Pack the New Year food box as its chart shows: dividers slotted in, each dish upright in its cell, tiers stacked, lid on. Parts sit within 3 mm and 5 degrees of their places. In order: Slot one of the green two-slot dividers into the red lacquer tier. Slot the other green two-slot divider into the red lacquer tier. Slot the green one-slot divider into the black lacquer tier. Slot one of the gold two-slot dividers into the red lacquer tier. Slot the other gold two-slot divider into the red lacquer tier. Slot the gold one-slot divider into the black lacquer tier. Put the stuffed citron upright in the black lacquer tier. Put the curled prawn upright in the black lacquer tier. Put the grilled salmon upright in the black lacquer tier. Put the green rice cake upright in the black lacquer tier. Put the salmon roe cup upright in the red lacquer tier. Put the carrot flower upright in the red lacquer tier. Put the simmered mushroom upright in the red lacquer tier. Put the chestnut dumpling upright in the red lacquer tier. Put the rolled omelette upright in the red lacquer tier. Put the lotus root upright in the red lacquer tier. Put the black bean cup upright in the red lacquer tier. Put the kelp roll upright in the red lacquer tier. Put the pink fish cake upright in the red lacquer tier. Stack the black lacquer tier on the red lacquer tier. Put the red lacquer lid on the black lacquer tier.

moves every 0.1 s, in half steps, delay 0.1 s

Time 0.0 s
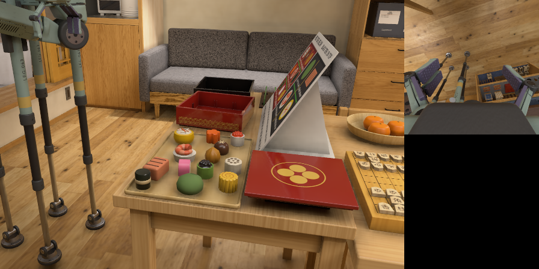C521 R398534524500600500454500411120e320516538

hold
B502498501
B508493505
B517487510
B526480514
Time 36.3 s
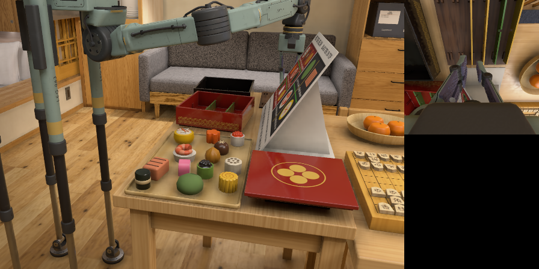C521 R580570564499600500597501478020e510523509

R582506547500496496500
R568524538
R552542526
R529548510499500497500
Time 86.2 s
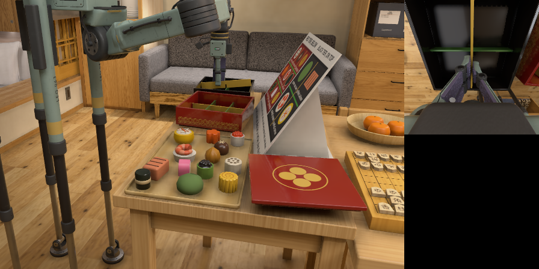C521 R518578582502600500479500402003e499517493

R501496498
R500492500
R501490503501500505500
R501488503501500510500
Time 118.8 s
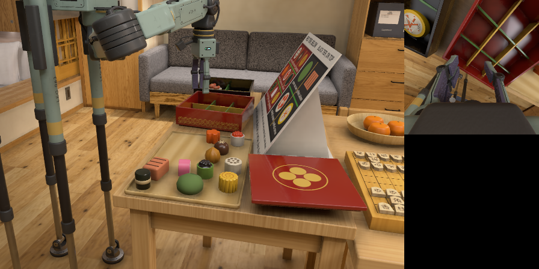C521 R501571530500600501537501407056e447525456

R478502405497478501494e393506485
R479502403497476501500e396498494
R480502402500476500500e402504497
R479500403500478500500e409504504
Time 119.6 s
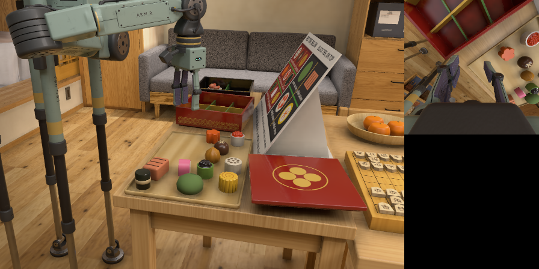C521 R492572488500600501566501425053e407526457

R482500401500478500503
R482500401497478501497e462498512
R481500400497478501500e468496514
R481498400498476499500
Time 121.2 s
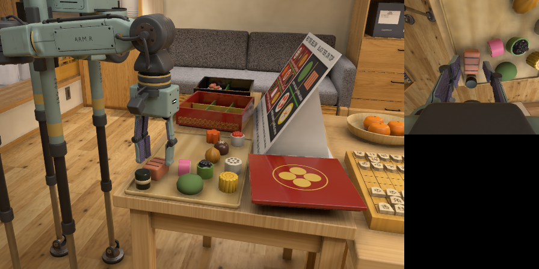C521 R478584428500600500593500464048e394533460

R502522501
hold
hold
hold
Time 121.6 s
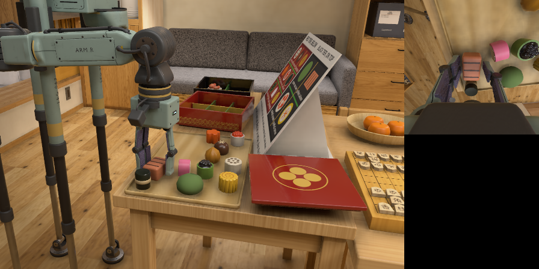C521 R479588428500600500593500464048e394535460

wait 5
R500500500500500500485
hold
hold
hold
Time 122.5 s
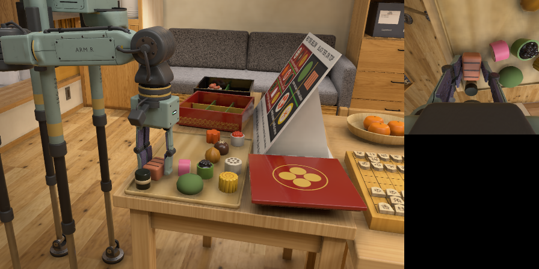C521 R479588428500600500593500464035e394535460

hold
hold
R498478499e502482501
R498452499
R499428502
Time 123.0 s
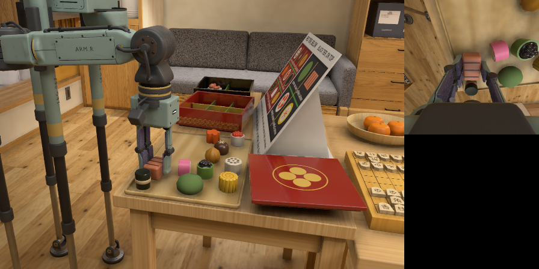C521 R478584428500600500593500464035e394532460

R503422511500498500500e505458503
R513442536500496500500
R525466564500496500500
R532490582502496501500e513488498
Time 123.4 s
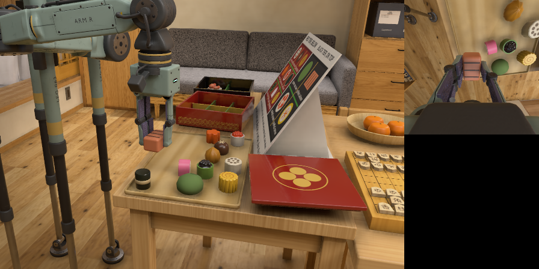C521 R480571433500600500594500465035e395525460

R538496593
R539500595500496500500
R538500593e525488494
R539500591502496501500
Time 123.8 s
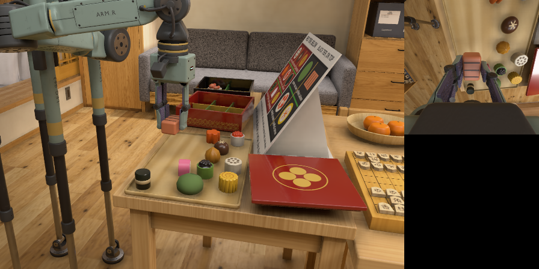C521 R488570453500600499595500468035e400523459

R537502590e538488490
R539502591503498499500
R538498593501496498500e549484492
R537498590
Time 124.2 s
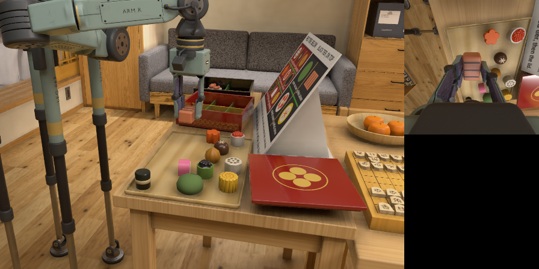C521 R496570473500600500595500469035e410520457

R536500592e559482495
R536500592503496499500
R537498594e572478501
R535498593500496500500
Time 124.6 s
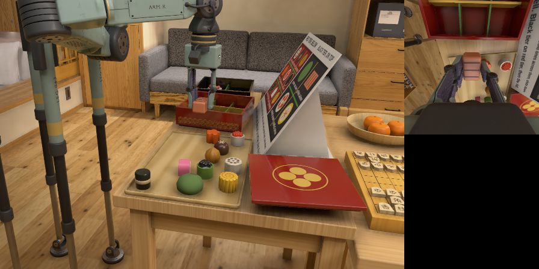C521 R504570493500600500596500472035e424515457

R535498593500496500500
R537498594e585480514
R537500590503498499500
R536498592501496498500
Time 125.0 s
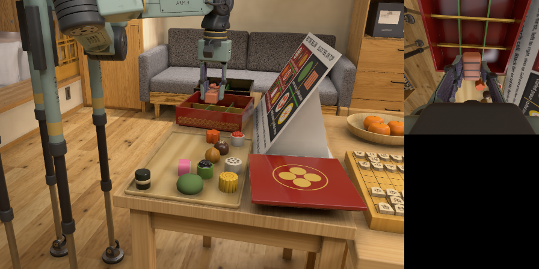C521 R512569513500600500597500474035e443511459

R536498592e597510521
R536500592500498500500
R540502594502496501500
R538502593
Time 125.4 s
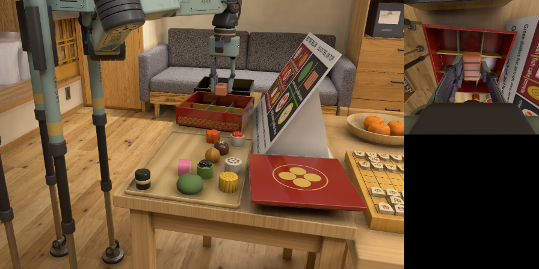C521 R520569533499600499597501476035e465511466

R536500592501496498500e581488551
R537500590e585504553
R536500587501498498500e585524553
R534508583501496498500
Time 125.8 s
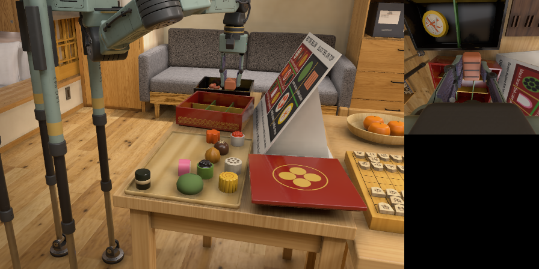C521 R528570553499600500598501478035e484512478

R531518572
R520526549
R508534521
R500534504
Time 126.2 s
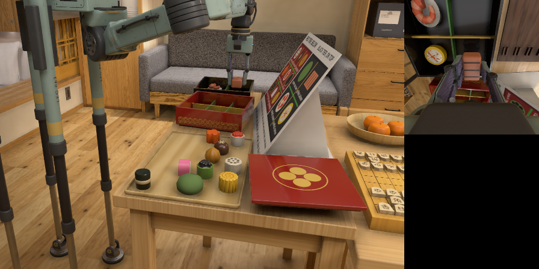C521 R534574566500600500598500480035e493516486

R498532499e500512496
R498532499
R500530500
R501518498
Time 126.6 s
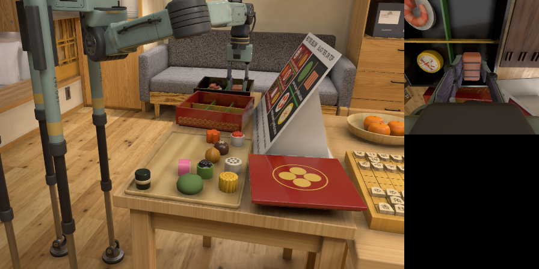C521 R534581566500600500598500480035e494519485

R500506500
hold
R500500500
hold
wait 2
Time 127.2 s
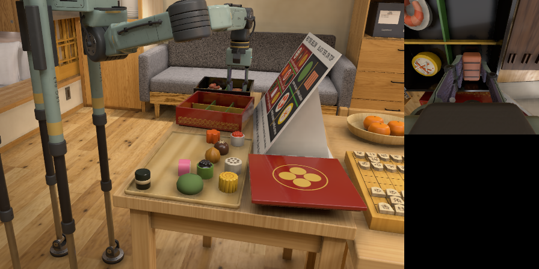C521 R534583566500600500598500480035e494519485

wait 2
R498502499
R498506496
R499512497
R500514500
R499510502
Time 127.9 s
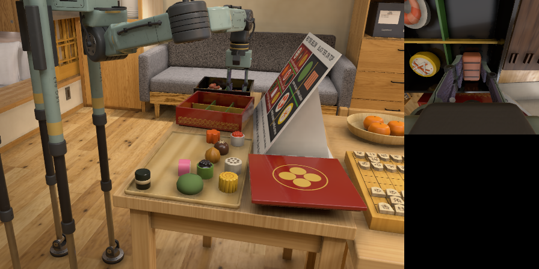C521 R533585566500600500598500480035e494520485

hold
hold
hold
R500500500500500500511
hold
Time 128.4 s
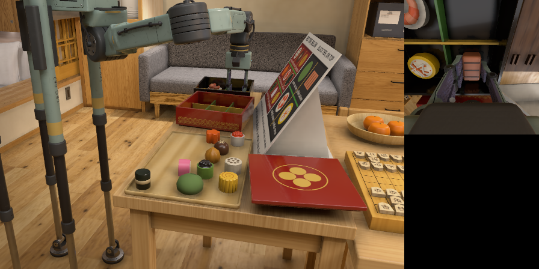C521 R533586566500600500598500480035e494521485

hold
hold
hold
hold
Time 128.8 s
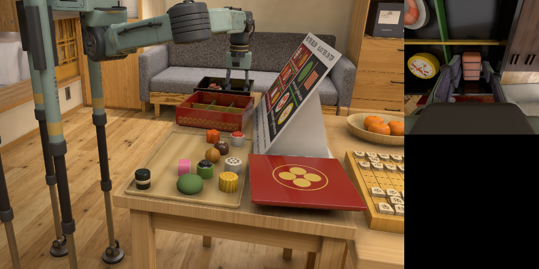C521 R533586566500600500598500480046e494521485

R500478500e498482503
R500452500
R497432493
R493432480499500502505
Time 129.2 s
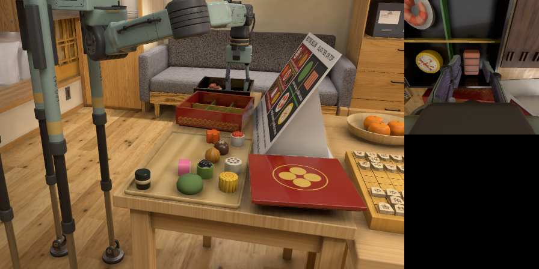C521 R533577566500600500598500480046e493516485

R489454449e458480468
R482482421500500500503
R477496407
R477498407500500500505e427510440
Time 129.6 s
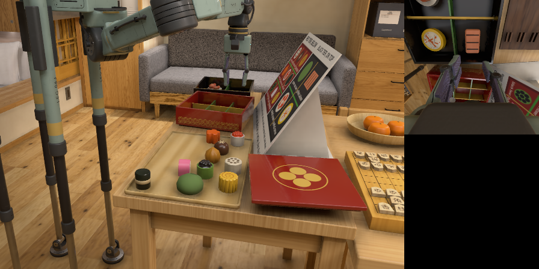C521 R529571551500600500598500480050e481515475

R478500405499500502500
R478500401e421512448
R477502402
R477504402499500502503e421516460
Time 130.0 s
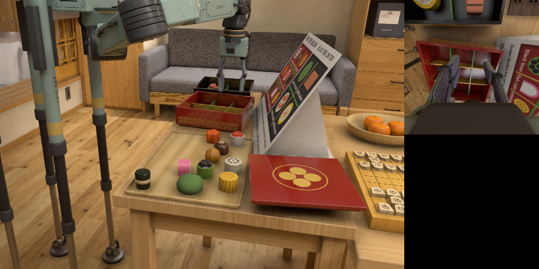C521 R524571530500600500598500480051e464518463

R480504404
R483504404e428516473
R480502404
R477502407
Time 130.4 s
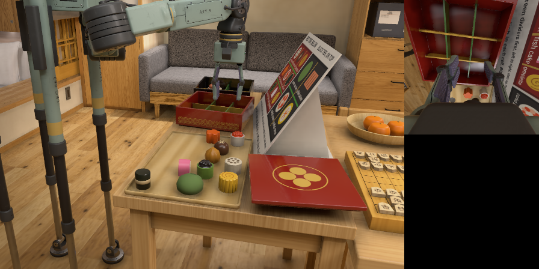C521 R520571509500600500598500480054e447523457

R476502408e430514484
R476502408498500499504
R475500406e437510493
R475498406500500500503
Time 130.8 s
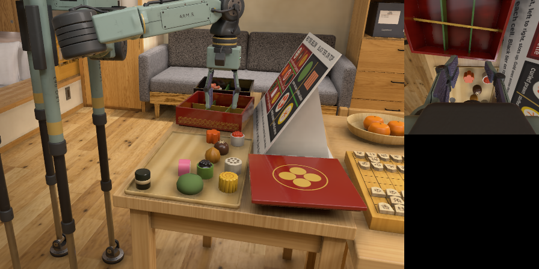C521 R515572489500600500598500480058e433526454

R476498408e449502500
R480500409e450474505
R479500406e456474507
R479498403497500501503
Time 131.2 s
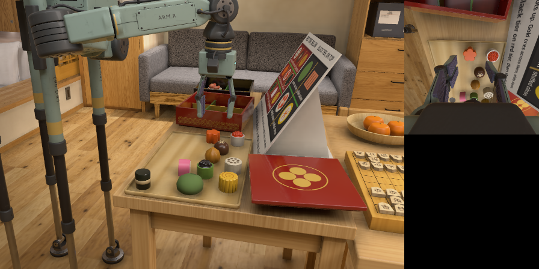C521 R510571469500600501598500481060e421524455

R479502406e473506502
R479502406
R477500407
R476498404500500500503e486504501
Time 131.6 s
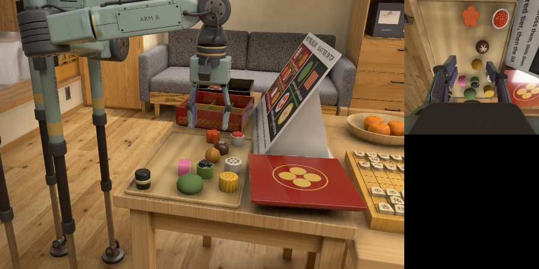C521 R505571448500600500598500481063e416526455

R476500404
R478500405e497500501
R479502403
R479504406497498501500
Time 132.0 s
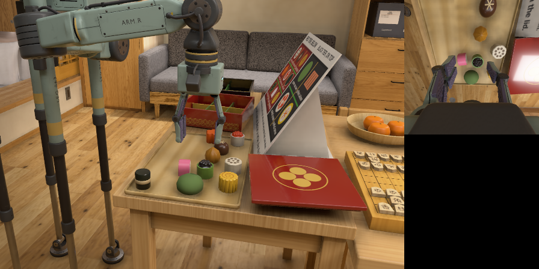C521 R500572427500600501598501481066e416527455

R479512418e508504498
R482520433497500501505
R490530462
R500538488498500499500
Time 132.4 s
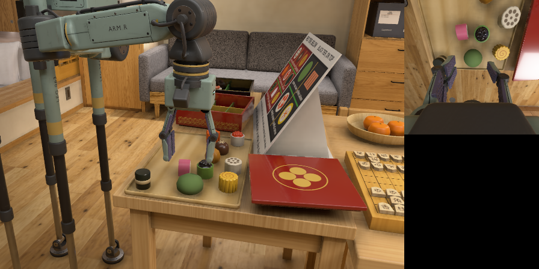C521 R496576413499600501598501481071e417529454

R503528502498500499497
R501514503
R500506500
hold
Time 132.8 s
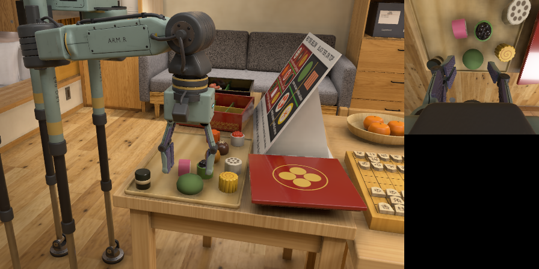C521 R496580413500600500598500481068e417531454

hold
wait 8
R504508500500500500503
R507518500
R504526500e500508500
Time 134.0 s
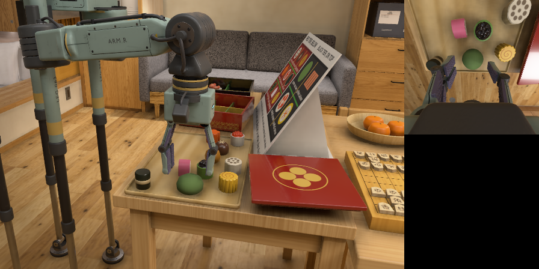C521 R497581413500600500598500481071e417533454

R501530498501500498495
R499532497
R498532499
R500520500
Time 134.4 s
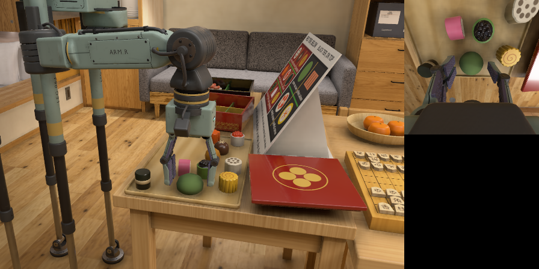C521 R497588413500600501598500481066e417536454

hold
hold
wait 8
R500500500500500500483
hold
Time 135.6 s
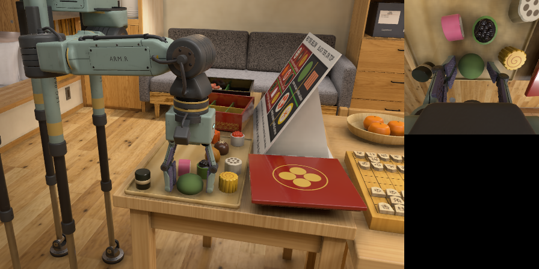C521 R497589412500600500598500481066e417536454

hold
hold
hold
hold
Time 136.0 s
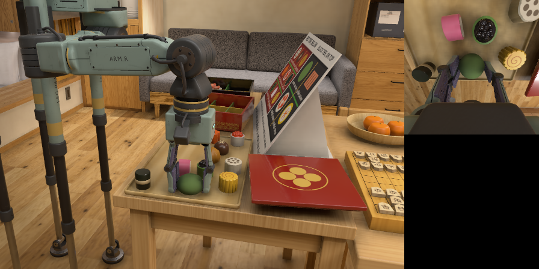C521 R497589412500600500598500481051e417536454

hold
hold
R500478500
R500452500e502470501
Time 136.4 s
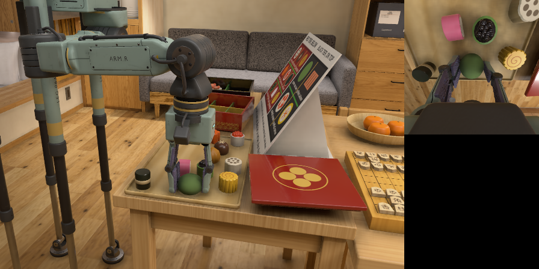C521 R497589413500600501598500481049e417536454

R501424503
R501414510
R507436535e499466506
R513462559
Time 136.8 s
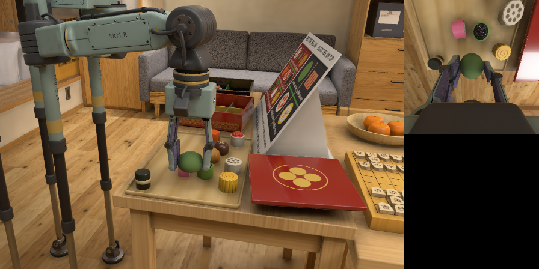C521 R497573414501600500598500481049e417527454

R519482581499500502500
R522492592e492492502
R522500595
R522502595e499496502
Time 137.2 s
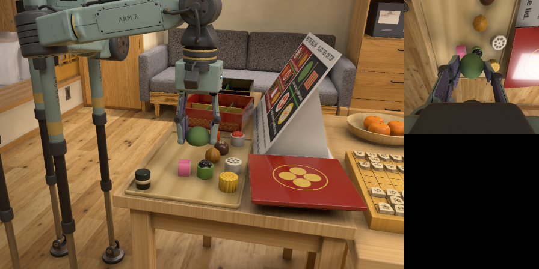C521 R501569432500600499598500481049e416525455

R523504598
R522502599e510494499
R521500601
R522502599e522492499
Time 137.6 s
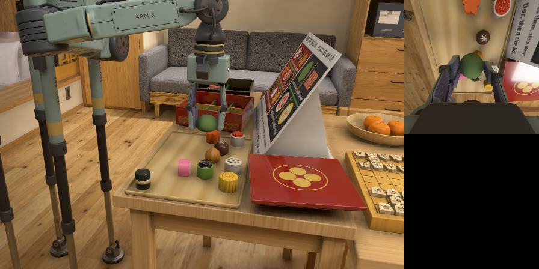C521 R506570453500600499598500481049e418524455

R523504598
R523500598e535490500
R521498597
R523500602e546486502
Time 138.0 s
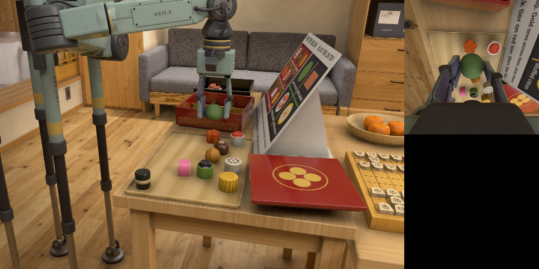C521 R511570474500600499598500481049e425522455

R523502602
R522502599e557484506
R525500599
R524500596e567482512
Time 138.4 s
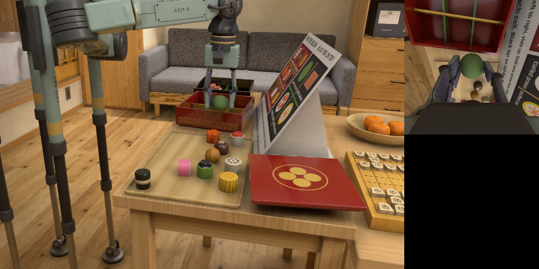C521 R516570496500600499598500481049e438518456

R522498595
R523496598e573480523
R525498599
R521500597500502500500e577482532
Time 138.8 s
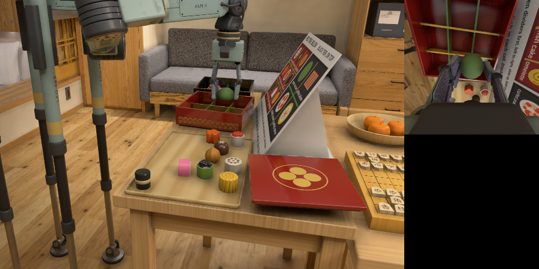C521 R522570520500600499598500481049e454514461

R522500599
R522500599e579482543
R523500598
R521500597e582504547
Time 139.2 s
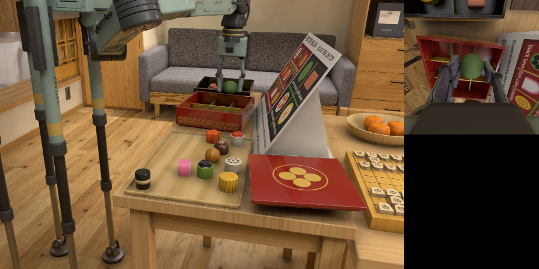C521 R526570539499600499598500480049e472510470

R521502597e584520550
R524502596
R523502598
R519500597
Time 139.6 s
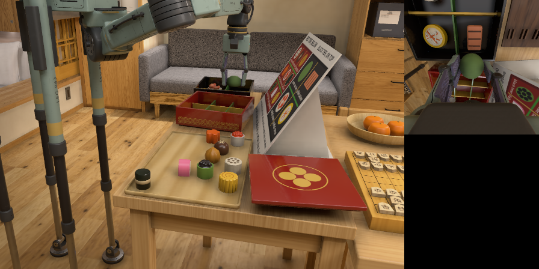C521 R531570560499600499598501480049e489512483

R519500597e558490574
R521502597
R522506592
R518516579e541504564
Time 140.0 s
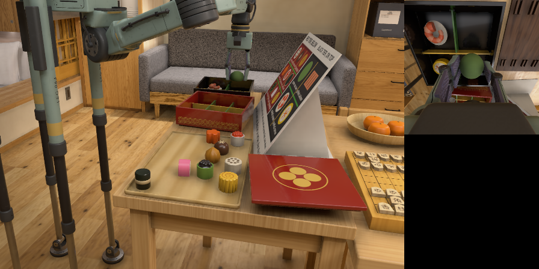C521 R535571581499600499598501480049e502512500

R512528547
R507536520
R502540504
R500538500
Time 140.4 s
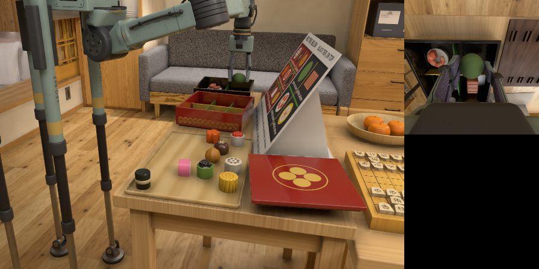C521 R537577590499600499598501480049e506515506

R498540499e502514497
R498538499
R501522498
hold
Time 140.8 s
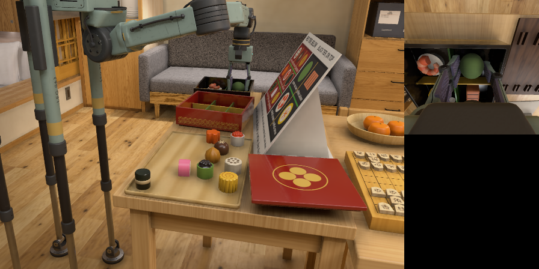C521 R537586590500600499598500480049e507518505

hold
hold
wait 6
R503500499501502498500
R507504497
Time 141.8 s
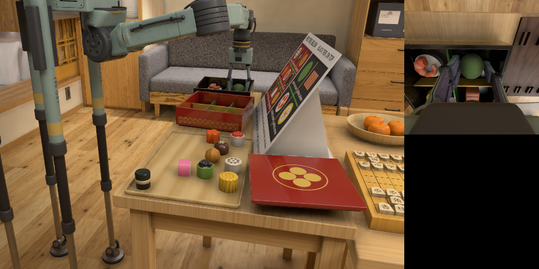C521 R537586590500600499598500480049e507518505

R505506496
R503508499
hold
R500502500
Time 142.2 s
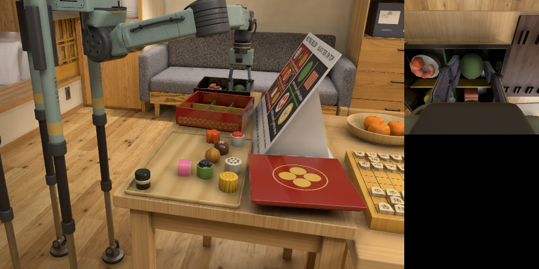C521 R538587589500600500598500480049e507519505

hold
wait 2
R500500500500500500507
hold
hold
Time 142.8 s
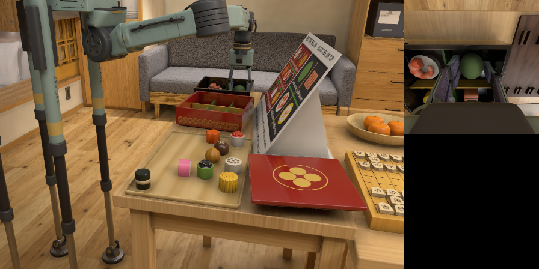C521 R538587589500600500598500480055e507519505

hold
hold
hold
R500476500
R501452498
